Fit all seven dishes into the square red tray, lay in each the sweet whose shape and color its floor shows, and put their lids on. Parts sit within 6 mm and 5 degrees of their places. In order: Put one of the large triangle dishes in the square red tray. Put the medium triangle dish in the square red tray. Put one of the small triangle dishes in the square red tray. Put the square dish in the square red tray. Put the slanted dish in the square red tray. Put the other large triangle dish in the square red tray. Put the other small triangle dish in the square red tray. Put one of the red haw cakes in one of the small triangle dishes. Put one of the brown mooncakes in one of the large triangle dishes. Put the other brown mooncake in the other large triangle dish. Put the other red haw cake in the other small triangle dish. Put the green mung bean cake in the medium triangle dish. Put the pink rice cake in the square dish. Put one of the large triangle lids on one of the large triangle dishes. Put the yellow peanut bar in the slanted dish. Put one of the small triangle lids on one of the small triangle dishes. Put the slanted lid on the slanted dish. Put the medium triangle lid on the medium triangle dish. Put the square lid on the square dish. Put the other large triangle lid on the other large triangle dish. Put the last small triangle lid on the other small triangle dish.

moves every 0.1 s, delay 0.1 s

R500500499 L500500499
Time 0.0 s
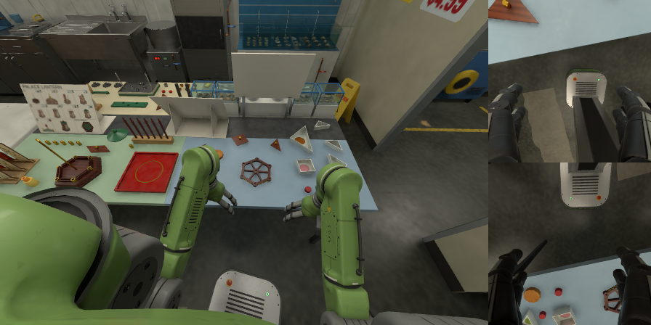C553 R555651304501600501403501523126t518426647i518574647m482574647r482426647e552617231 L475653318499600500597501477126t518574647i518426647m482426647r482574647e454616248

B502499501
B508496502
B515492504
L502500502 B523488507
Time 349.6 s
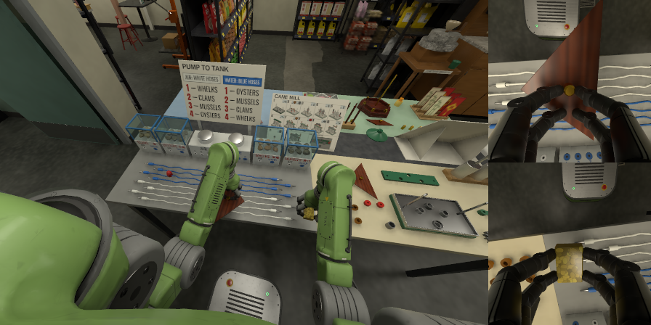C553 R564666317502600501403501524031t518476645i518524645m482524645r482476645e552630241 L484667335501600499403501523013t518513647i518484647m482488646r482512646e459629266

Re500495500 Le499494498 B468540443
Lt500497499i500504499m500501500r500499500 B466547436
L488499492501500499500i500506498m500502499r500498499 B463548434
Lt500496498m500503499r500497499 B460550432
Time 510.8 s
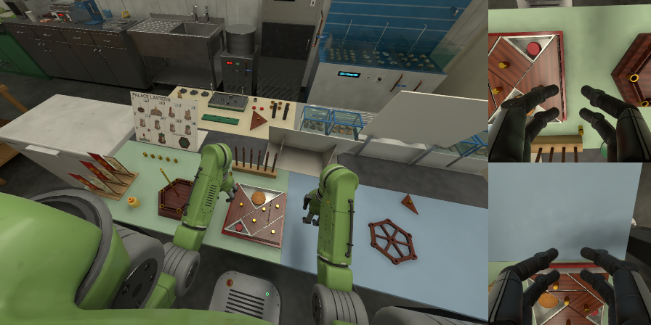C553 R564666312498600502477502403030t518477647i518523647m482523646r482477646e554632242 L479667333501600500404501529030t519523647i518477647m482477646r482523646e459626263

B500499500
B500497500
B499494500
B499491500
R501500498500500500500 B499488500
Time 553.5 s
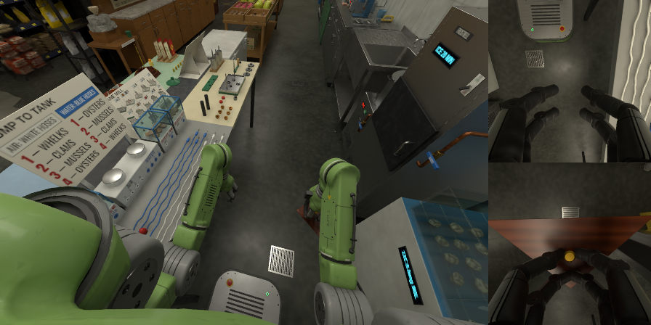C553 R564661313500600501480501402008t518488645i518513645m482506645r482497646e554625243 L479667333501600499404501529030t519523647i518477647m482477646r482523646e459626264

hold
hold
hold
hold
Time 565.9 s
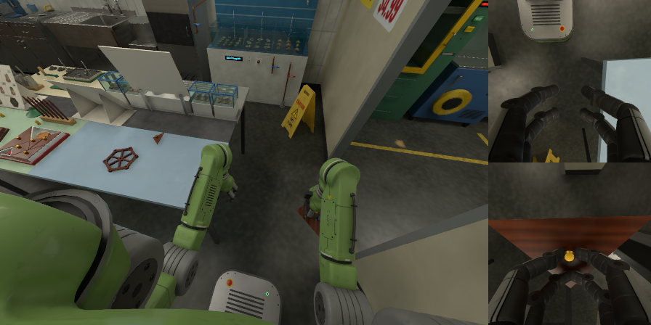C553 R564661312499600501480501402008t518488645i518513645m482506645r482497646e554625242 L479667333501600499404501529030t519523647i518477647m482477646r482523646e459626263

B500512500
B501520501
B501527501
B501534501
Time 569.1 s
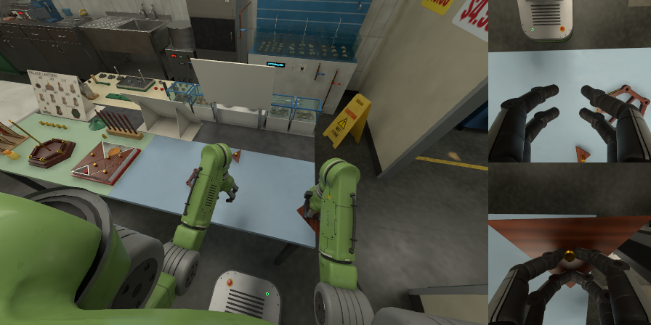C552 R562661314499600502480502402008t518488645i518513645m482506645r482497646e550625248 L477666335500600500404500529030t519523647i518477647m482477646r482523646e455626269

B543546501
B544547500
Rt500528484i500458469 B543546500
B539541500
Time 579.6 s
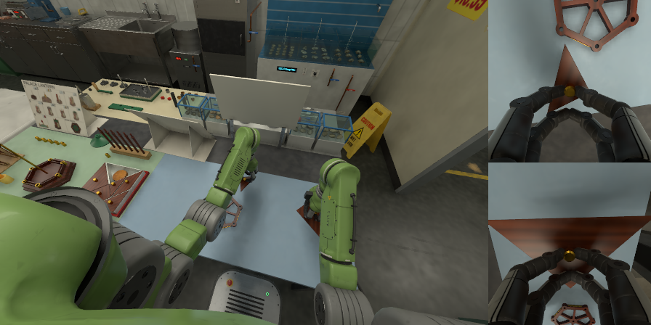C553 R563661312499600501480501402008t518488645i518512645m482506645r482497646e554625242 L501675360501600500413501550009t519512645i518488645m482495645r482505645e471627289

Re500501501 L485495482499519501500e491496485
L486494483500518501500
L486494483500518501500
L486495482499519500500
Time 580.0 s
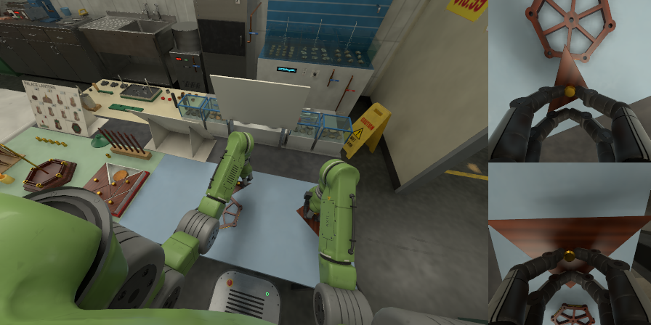C553 R563662312499600501480501402008t518488645i518512645m482506645r482497646e554626242 L495674354501600500430500572009t519512645i518488645m482495645r482505645e468628282

L486494482499519500500
L485494483500518501500
L485494483500518501500
L486494482499519500500
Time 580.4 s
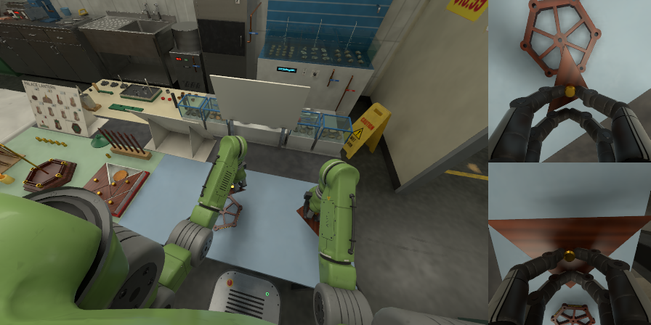C553 R563662312499600501480501402008t518488645i518512645m482506645r482497646e554626242 L489672347500600500452500588009t519512645i518488645m482495645r482505645e464627275

L486495482499519500500
L485495483500519501500
L485495483500518501500
L487495484500516500500
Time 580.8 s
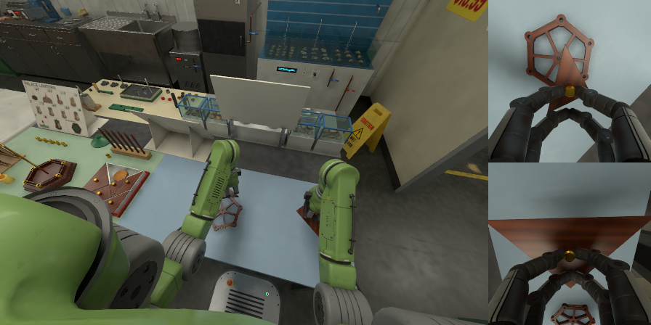C553 R564662312499600501480501402008t518488645i518512645m482506645r482497646e554626242 L484670341500600500478500598009t519512645i518488645m482495645r482505645e460625267

L489495486500514500500
L492497489499511501500
L495498493499507501500
L497499496500503500500
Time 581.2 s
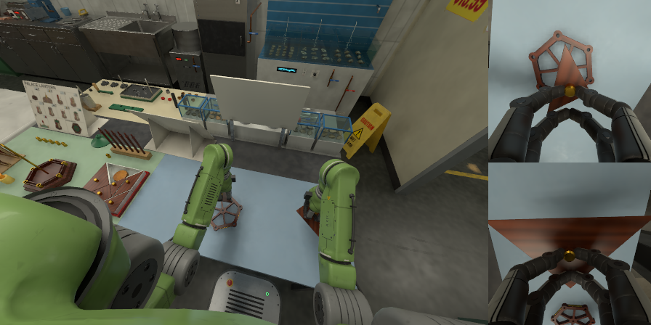C553 R564662312499600501480501402008t518488645i518512645m482506645r482497646e554626242 L480668336500600499497501600009t519512645i518488645m482495645r482505645e459623263

L499499499500501500500
Rt500528483i501458470
L500499499
hold
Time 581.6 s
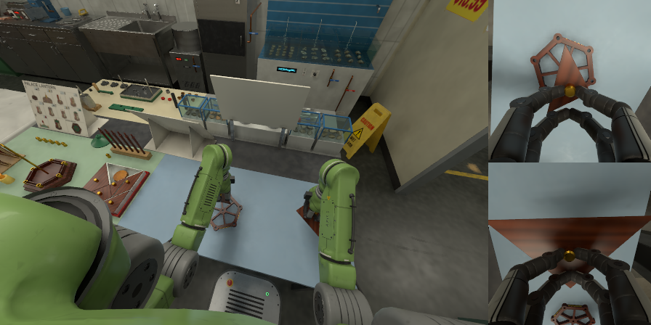C553 R564662312499600501480501402008t518488645i518512645m482506645r482497646e554626242 L479668335500600499498501600009t519512645i518488645m482495645r482505645e459623262

B500503500
B500507500
B499513500
B498518500
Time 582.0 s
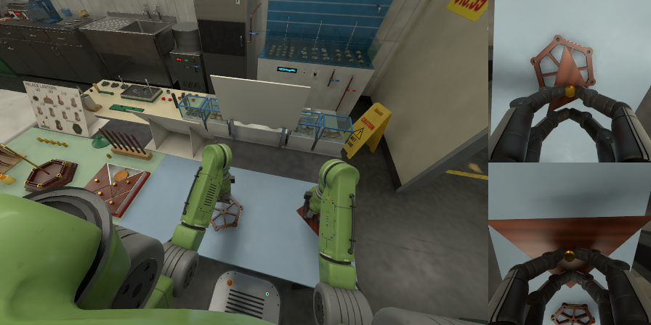C553 R563662312499600501480501402008t518488645i518512645m482506645r482497646e553626242 L479668335499600499498501600009t519512645i518488645m482495645r482505645e458623263

B498524500
B498529500
B498534500
B497539500
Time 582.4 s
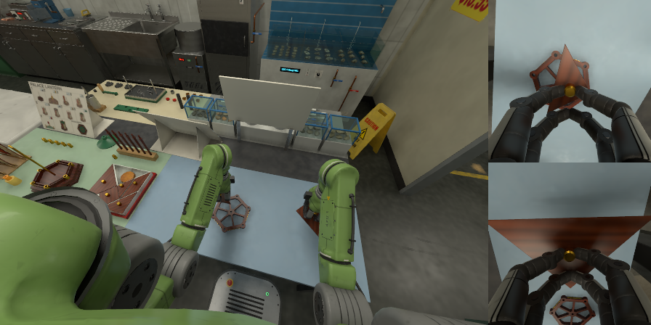C553 R563662312499600501480501402008t518488645i518512645m482506645r482497646e553626242 L479668335499600499498501600009t519512645i518488645m482495645r482505645e458623263

B497543500
B496547500
B496551500
B496555499
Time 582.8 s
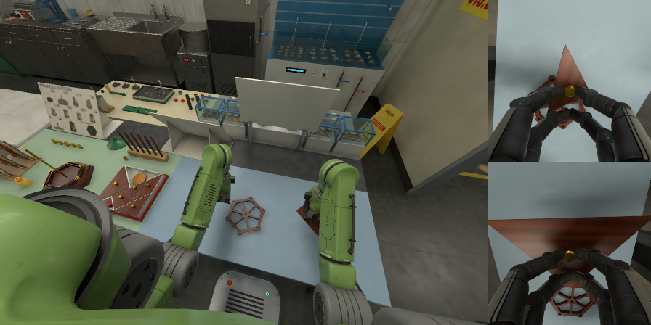C553 R563662312499600501480501402008t518488645i518512645m482506645r482497646e556626242 L479668335499600499498501600009t519512645i518488645m482495645r482505645e461623262

B496558499
Lt500471482i500541473 B495561500
B495564500
B495566500
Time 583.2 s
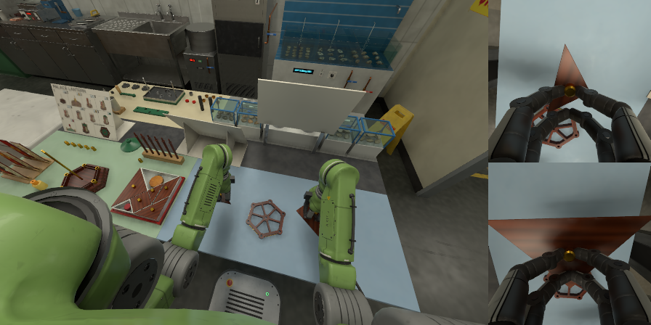C553 R563662312499600501480501402008t518488645i518512645m482506645r482497646e553626242 L479668335499600499498501600009t519512645i518488645m482495645r482505645e458623262

B495567500
B495569500
B495569500
B495570500
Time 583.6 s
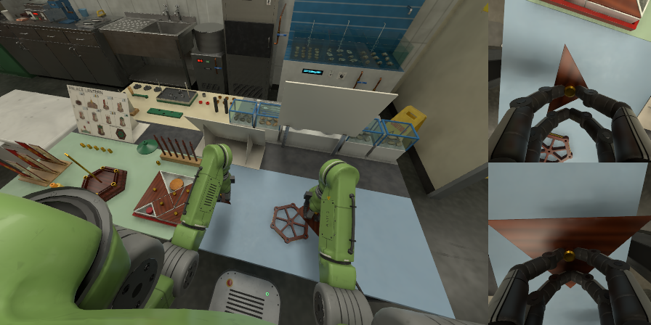C553 R563662312499600501480501402008t518488645i518512645m482506645r482497646e554626242 L479668335499600499498501600009t519512645i518487645m482495645r482505645e458623263

B495570500
B495570499
B495568499
B495567500
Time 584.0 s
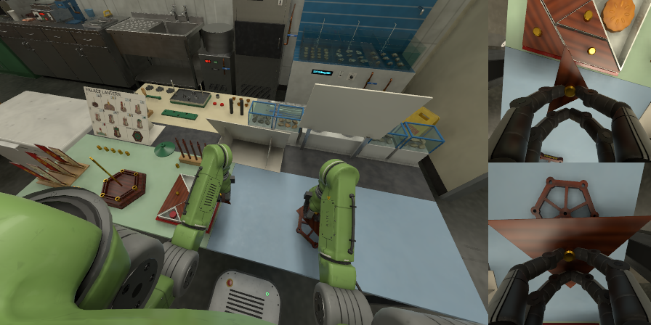C553 R564662312500600501480501402008t518488645i518512645m482506645r482497646e554626242 L480668335500600499498501600009t519512645i518487645m482495645r482505645e459623262

B495565500
B495564500
B496561500
B496557500
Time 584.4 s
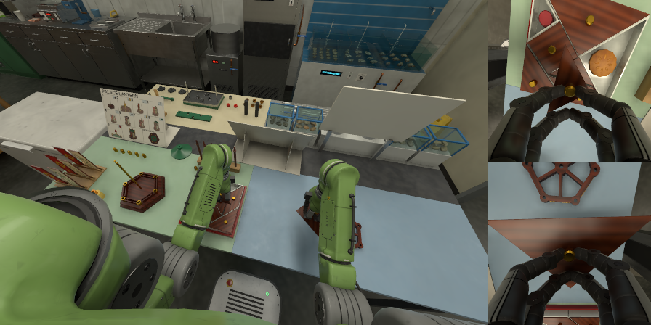C553 R564662312500600501480501402008t518488645i518512645m482506645r482497646e554626242 L480668335500600499498501600009t519512645i518487645m482495645r482505645e459623263

B496554500
B496551500
B497547500
B497542499
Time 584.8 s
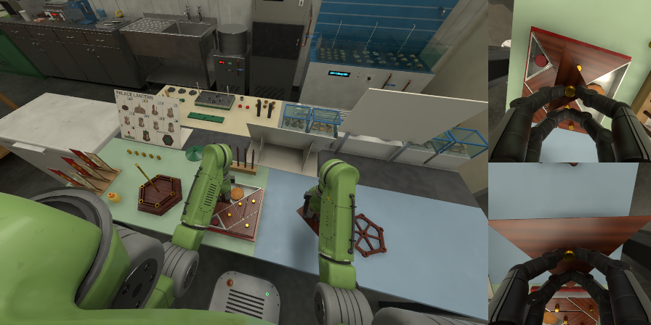C553 R564662312500600501480501402008t518488645i518512645m482506645r482497646e555626242 L480668335500600499498501600009t519512645i518487645m482495645r482505645e459623262

B497538500
B497534500
B498528500
B499523500
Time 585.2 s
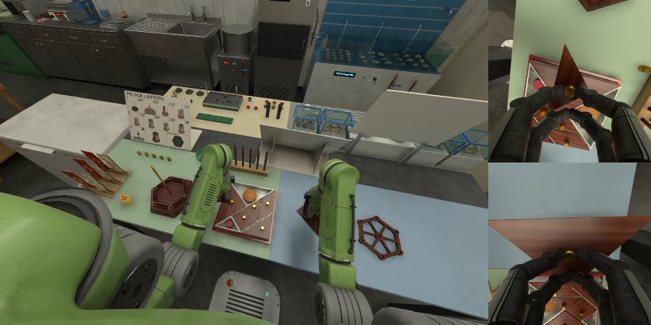C553 R564662312500600501480501402008t518488645i518512645m482506645r482497646e555626242 L480668335500600499498501600009t519512645i518487645m482495645r482505645e460623262

B499518500
B499513500
B499507500
hold
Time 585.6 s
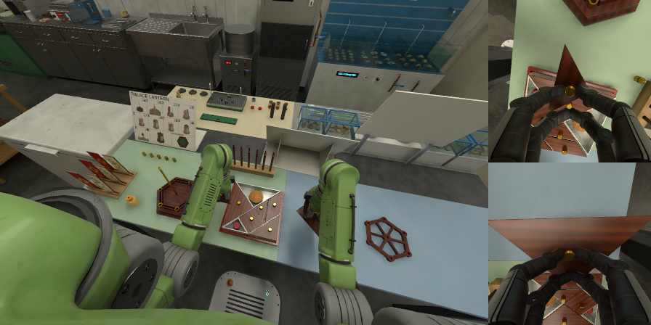C553 R564662312500600501480501402008t518488645i518512645m482506645r482497646e555626242 L480668335500600499498501600009t519512645i518487645m482495645r482505645e460623262

hold
hold
hold
hold
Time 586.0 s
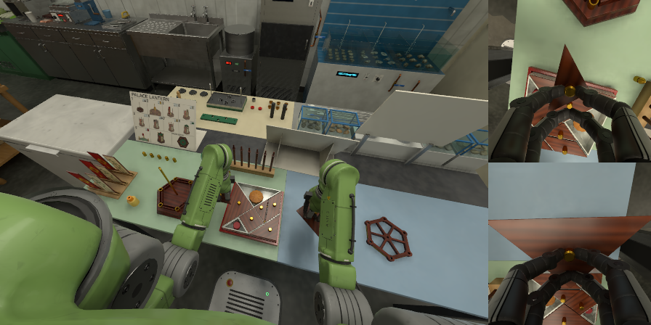C553 R563662312499600501480501402008t518488645i518512645m482506645r482497646e553626242 L479668335499600499498501600009t519512645i518487645m482495645r482505645e458623263

hold
L502501495
L507503489
L513507481
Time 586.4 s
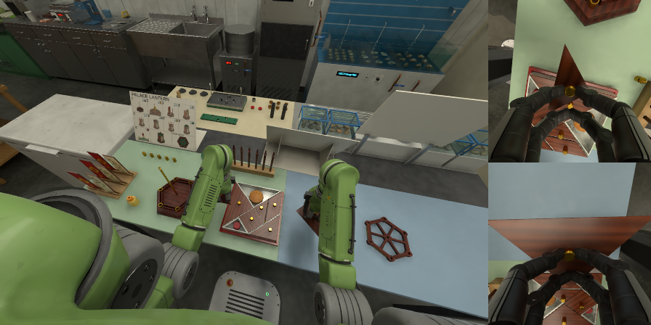C553 R564662312500600501480501402008t518488645i518512645m482506645r482497646e554626242 L481669333500600499498501600009t519512645i518487645m482495645r482505645e459624261

L517510475500499501500
L522513469
L524514466
L522516468
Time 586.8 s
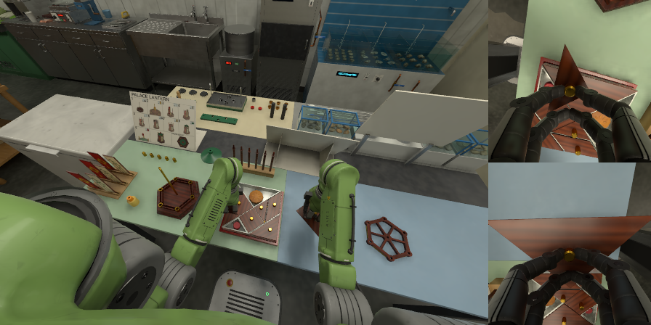C553 R563662312499600501480501402008t518488645i518512645m482506645r482497646e554626242 L489674322498600499497501600009t519512645i518487645m482495645r482505645e456627254

L518516474500499500500
L512514482
L507512489
L505512494
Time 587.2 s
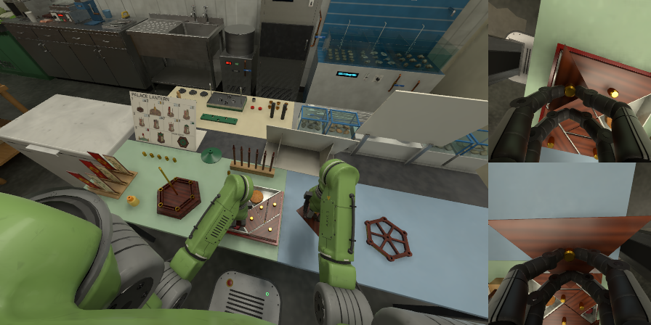C553 R564662313499600501480501402008t518488645i518512645m482506645r482497646e554626243 L495680314498600499497500600009t519512645i518487645m482495645r482505645e453630251

L504512496
L502511498e500510500
L501510498i501541472e500508500
L501507498
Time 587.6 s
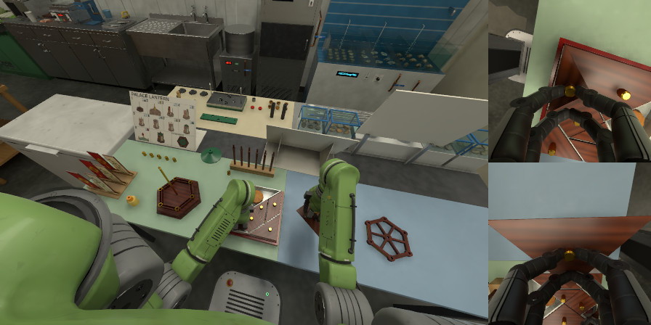C553 R563661312499600501480501402008t518488645i518512645m482506645r482497646e554625243 L496684313498600499496501600009t519512645i518487645m482495645r482505645e453633251

L501503498
L500501498
hold
hold
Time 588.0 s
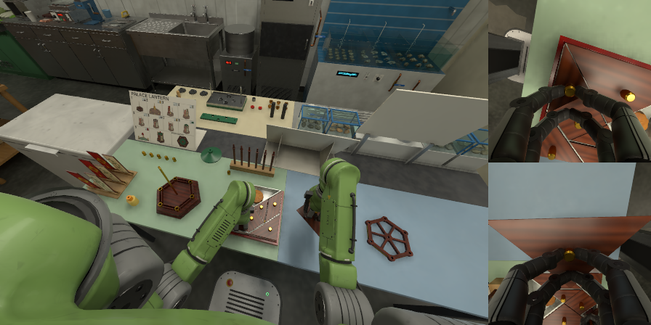C553 R564661312499600501480501402008t518488645i518512645m482506645r482497646e554625243 L497685313498600499497501600009t519512645i518487645m482495645r482505645e453633250

hold
L500501499
hold
L500502499
L500503499
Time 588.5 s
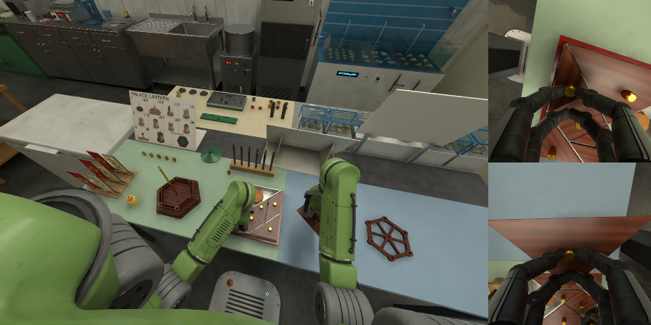C553 R564661312499600501480501402008t518488645i518512645m482506645r482497646e554625243 L497686313498600499497501600009t519512645i518487645m482495645r482505645e453633250

L500504499
L500504499
Ri501458470 L500504499
L500503499
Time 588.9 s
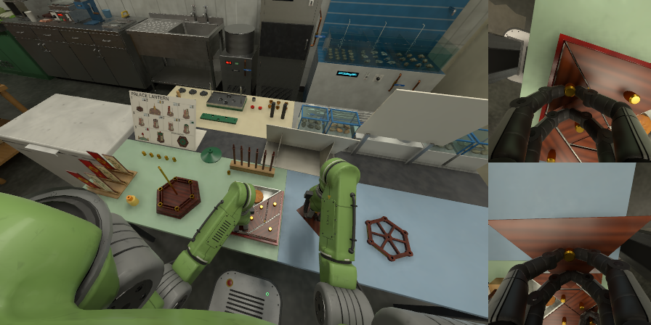C553 R564661312499600501480501402008t518488645i518512645m482506645r482497646e554625243 L497688313498600499497501600009t519512645i518487645m482495645r482505645e453634250

Ri501458470 L500503498
Ri501458470 L500503499i501541472
Ri501458470 L500502499i501541472
Ri501458470 L500502499i501541472
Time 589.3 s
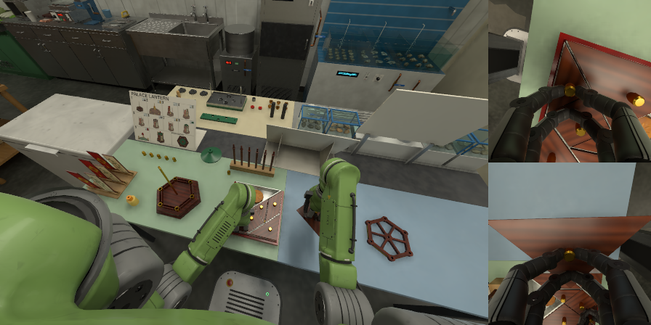C553 R564661313499600501480501402008t518488645i518512645m482506645r482497646e554625243 L497689313498600499497501600009t519512645i518487645m482495645r482505645e453634250

Ri501458470 Li501541472
Ri501458470 L499502499i501541472
Ri501458470 Lt499471483i501541472
Ri501458470 Li501541472
Ri501458470 Li501542472
Ri501458470 Li501542472
Ri501458470 Lt500478488i501533481m500531479r500469479
Ri501458470 Lt500492497i500513496m500512495r500488495
Ri501458470 Lt500501500i500500501m500499500r500500501
Ri501458470 Lt500501500i500499500r500501500
Ri501458470 Lt500501499i500499499m500499499r500501499
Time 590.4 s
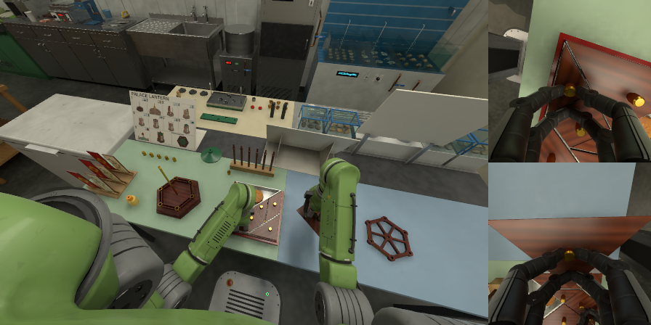C553 R564661313499600501480501402008t518488645i518512645m482506645r482497646e554625243 L497689313498600499497501600013t518514645i518486647m482493646r482506646e453634251

Ri501458470 Lt500502500i500498499m500499499r500502499
Ri501459470 Lt500506500i500495500m500494500r500507500
Ri501459470 Lt500511501i500490501m500486501r500514501
Ri501458470 Lt500508501i500489501r500517501
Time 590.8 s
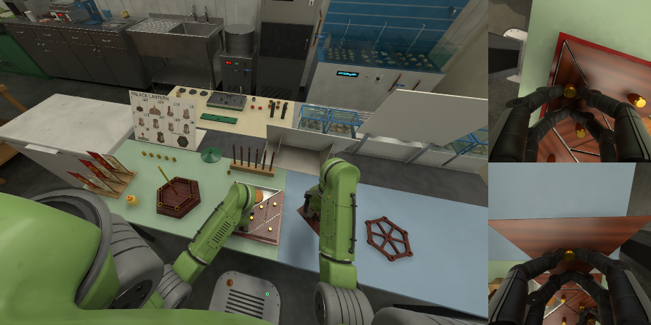C553 R564661312499600501480501402008t518488645i518513645m482506645r482497646e554625243 L497690313498600499497501600022t518520645i518482646m482488645r482512645e453634250

Ri501458470 Lt500503501i500490501m500487501r500516501
Ri501459471 Lt500499501i500492501m500490501r500512501
Ri501459471 Lm500492502r500509501
Ri501459470 Lm500494502
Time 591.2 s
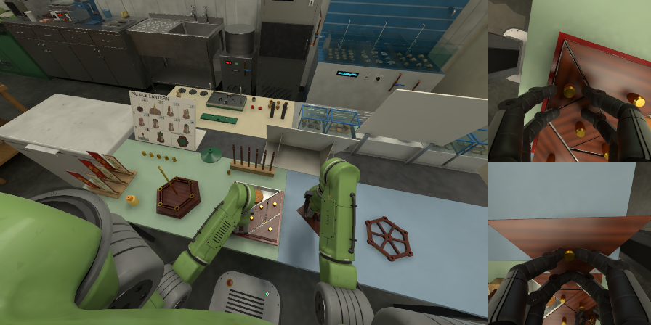C553 R564661313499600501480501402008t519488645i518513645m482506645r482497646e554625243 L497689313498600499497501600034t518523646i518473646m482477646r482527646e453634250

Ri501458470 Lr500503501
Ri501458470 Li500503500r500501501
Ri501459471 Li500505500r500499501
Ri501459471 Li500506500r500498501
Ri501459471 Lr500497501
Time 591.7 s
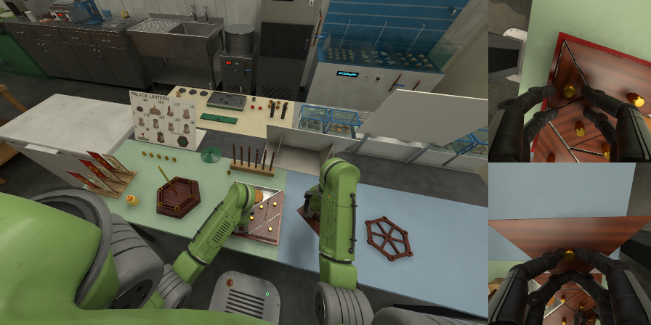C553 R564661313499600501480501402008t519488645i518513645m482506645r482497646e554625243 L497689313498600499496501600034t518523647i518473647m482476647r482529647e453634250

Ri501458470 Li500505499m500497501r500496500
Ri501458470 L499501498m500498501r500495500
R497500500500498500500i501459471 L500496498i500501500r500494500
R495501502500495500500i501459471 L499488498m500499500r500495499
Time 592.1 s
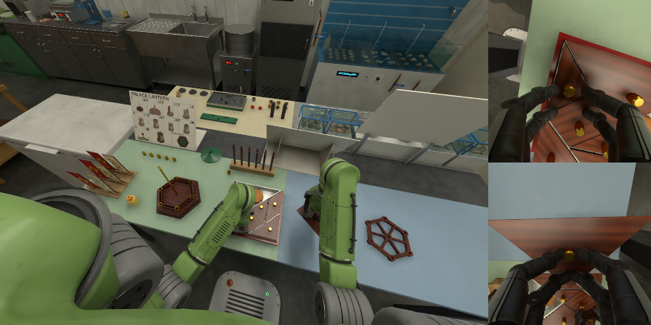C553 R563661313499600501481501402008t519488645i518512645m482506645r482497646e554625243 L497689313498600499496501600029t518523647i518478646m482474647r482524647e453634250

R491501504500491500500i501459471e499497502 L498474500i500499500m500502499r500498499e501498501
R488502506500488500500i501458470 L494466501m500503499
R485503508501485500500i501458470 L486466506r500501500
R483503510501483500500i501459471 L477471510m500502500
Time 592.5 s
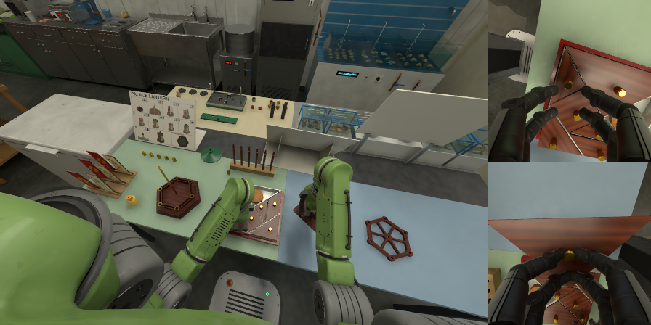C553 R559662315499600501498501400008t519488645i518512645m482506645r482497646e553625244 L494677314499600500497500600030t518523647i518477646m482476647r482522646e453631251

R482504510501482500500i501459471 L471476513499500501500
R481504509500481500500i501459471 L469478514
R481504509500481500500i501459471 L468479514
R482504509501482500500i501459471 L469480514
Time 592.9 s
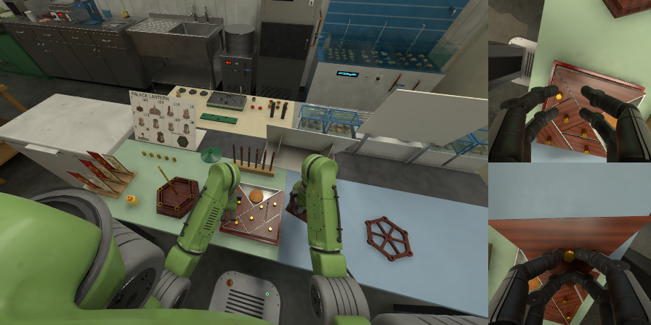C553 R552664319499600500525500403008t519488645i518513645m482506645r482497646e552625248 L482667320498600499497501600030t518523647i518477646m482477647r482523647e455625251

R483504509501482500500i501459471 L476485511
R482504509501482500500i501459471 L485490506
R481504510501482500500i501459471 L493494502
R482505509501482500500i501459471
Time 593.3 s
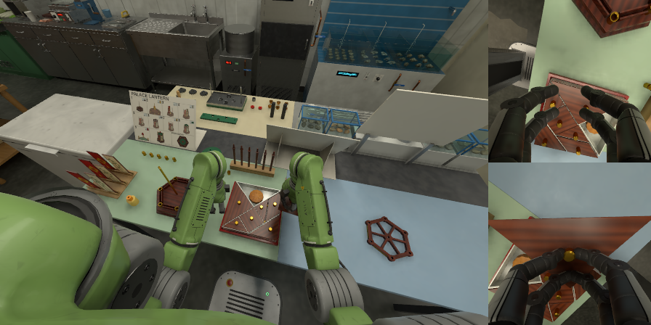C553 R545667324499600501549501413008t519488645i518513645m482506645r482497646e551625252 L475662323498600499497501600030t518523647i518477646m482477647r482523647e455621252

R482504509501482500500i501459471
R482503509501481500500i501459471 L500500499
R482504509500482500500i501459471
R482504509500482500500i501459471
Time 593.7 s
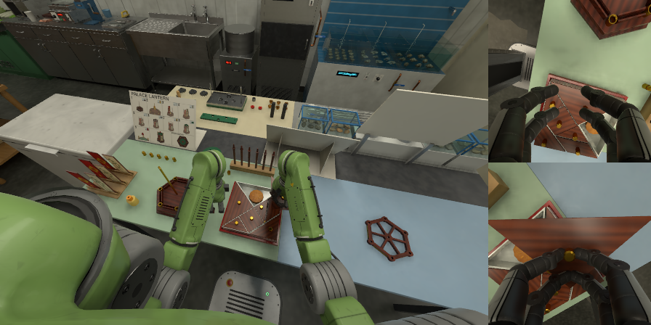C553 R538669328499600500571501429008t519488645i518513645m482506645r482497646e548625256 L474662323498600499497501600030t518523647i518477646m482477647r482523647e455621252

R483504510501482500500i501459471
R482504509501482501500i501459471
R483504509501482501500i501459471
R484503509501482500500i501459471
